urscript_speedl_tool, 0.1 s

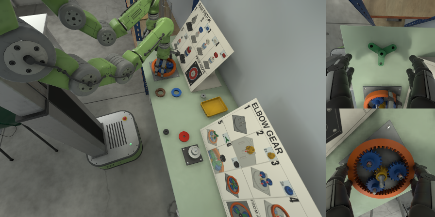R 10 699 668, 0 100 0, -36 0 -93, 126, tips 20 -76 145, 18 77 144, -18 77 145, -18 -75 145. L -50 670 867, 0 100 0, 97 0 24, 126, tips 18 74 147, 18 -74 147, -18 -74 147, -18 74 147. Base. Camera 727, 1 88 47, 100 -1 0

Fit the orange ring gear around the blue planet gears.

speedl(in_tool([0.000, 0.000, 0.000, 0.00, 0.00, 0.00]), a=5) # right
rq_move(3) # right
set_thumb([0.011, -0.142, -0.051]) # right
set_index([0.000, 0.222, -0.071]) # right
set_middle([0.000, 0.222, -0.071]) # right
set_ring([0.000, -0.212, -0.061]) # right
speedl(in_tool([-0.012, 0.019, -0.010, 0.00, 0.00, 0.00]), a=5) # left
rq_move(24) # left
set_thumb([0.000, -0.050, 0.000]) # left
set_index([0.000, 0.050, 0.000]) # left
set_middle([0.000, 0.050, 0.000]) # left
set_ring([0.000, -0.050, 0.000]) # left
set_base([0.000, 0.000, 0.00])
